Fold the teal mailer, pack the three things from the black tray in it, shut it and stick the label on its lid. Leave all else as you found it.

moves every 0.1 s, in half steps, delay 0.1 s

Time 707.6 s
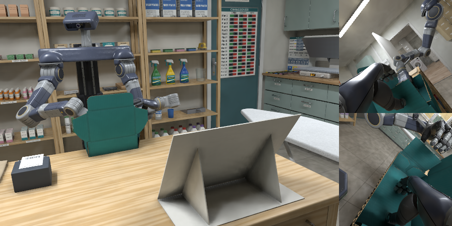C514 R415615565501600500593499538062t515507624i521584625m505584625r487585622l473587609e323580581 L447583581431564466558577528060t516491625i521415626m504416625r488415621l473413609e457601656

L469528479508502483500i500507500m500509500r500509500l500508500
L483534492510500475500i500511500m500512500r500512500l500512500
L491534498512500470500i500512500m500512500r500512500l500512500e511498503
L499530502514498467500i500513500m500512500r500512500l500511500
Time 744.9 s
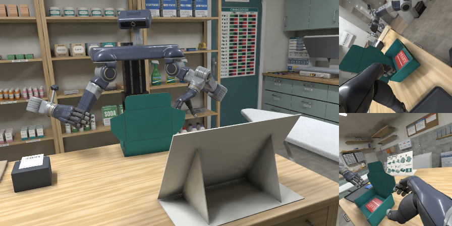C514 R406575545578551535553474419050t515514624i521579626m504579626r488580622l472581610e370593613 L518587576506597476595503532096t515514622i521395624m504394625r488392621l472394601e569571655

L590502473498496499500m500499500e510484508
L584502452e506478484
L577500439499496498500e503472466
L570500437e499472459
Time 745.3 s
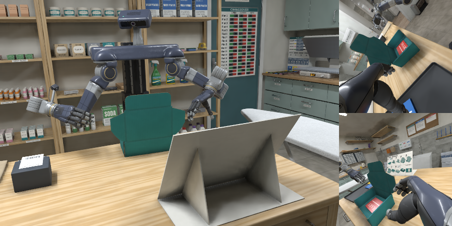C514 R406575545578552535553474419050t515514624i521579626m504579626r488580622l472581610e370593613 L537587569506597475594503534096t515513623i521394623m504393625r488392621l472394601e572568658

L570498439498496499500e497472457
L573498442e497466457
L565498451498496499500
L550496463498496499500
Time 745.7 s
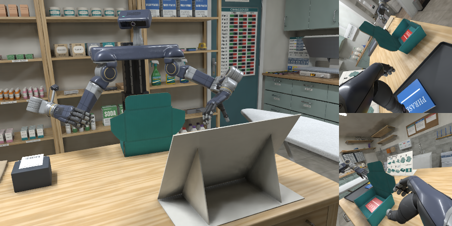C514 R406575545578551535553474419050t515514624i521579626m504579626r488580622l472581610e370593613 L553587555507596475593503536096t515513623i521394623m504393625r488392621l472394601e571561649

L526498480498498499500
L507498496
hold
hold
